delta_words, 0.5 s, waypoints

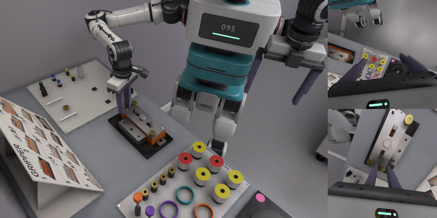R -105 686 683, 0 100 0, -47 0 -88, 31. L 349 439 526, 0 100 0, 96 0 -29, 128. Base. Camera 1613, 5 71 71, 100 -8 0

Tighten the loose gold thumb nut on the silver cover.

R right 0 ccw 62 B500500500
